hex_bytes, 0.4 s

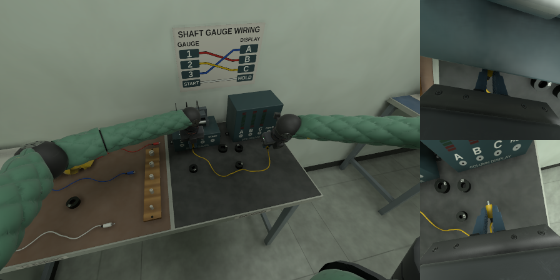R 263 619 592, -9 91 41, 98 0 22, 12. L -90 690 658, -3 99 14, 98 0 22, 12. Base. Camera 743, 0 70 71, 100 0 0

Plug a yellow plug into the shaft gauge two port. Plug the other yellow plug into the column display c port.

7FB7FE7F5800800800FF283180F80E800800800FF8800800800
